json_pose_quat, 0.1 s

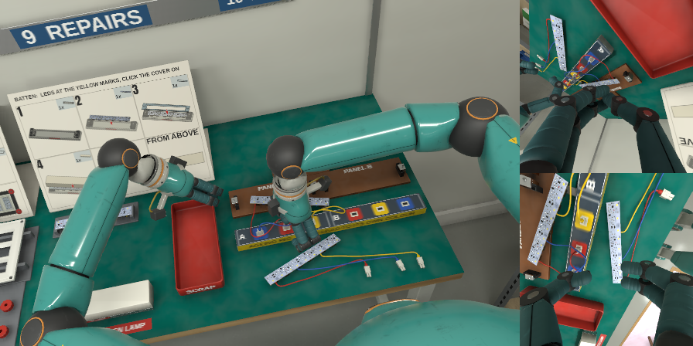R 435 101 97, 2 1 -100, -94 -34 -2, 36, tips 0 -27 129, 12 26 131, -12 26 131. L 534 248 142, 13 -57 -81, 74 61 -30, 0, tips 0 3 144, 12 -4 145, -12 -2 146. Base. Camera -82 176 910, 65 -3 -76, -17 -98 -10
{"right": {"position": [0.435, 0.101, 0.097], "rotation": [0.009, -0.818, 0.575, -0.008], "gripper": 0.036, "thumb": [0.000, -0.027, 0.129], "index": [0.012, 0.026, 0.131], "middle": [-0.012, 0.026, 0.131]}, "left": {"position": [0.534, 0.248, 0.142], "rotation": [0.181, 0.367, 0.878, -0.249], "gripper": 0.000, "thumb": [0.000, 0.003, 0.144], "index": [0.012, -0.004, 0.145], "middle": [-0.012, -0.002, 0.146]}, "base": [0.000, 0.000, 0.000]}

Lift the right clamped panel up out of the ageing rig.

{"right": {"position": [0.409, 0.103, 0.069], "rotation": [0.000, -0.830, 0.558, 0.000]}, "left": {"position": [0.501, 0.281, 0.153], "rotation": [0.180, 0.333, 0.887, -0.265], "thumb": [0.000, -0.005, 0.140], "index": [0.012, 0.003, 0.143], "middle": [-0.012, 0.006, 0.142]}}
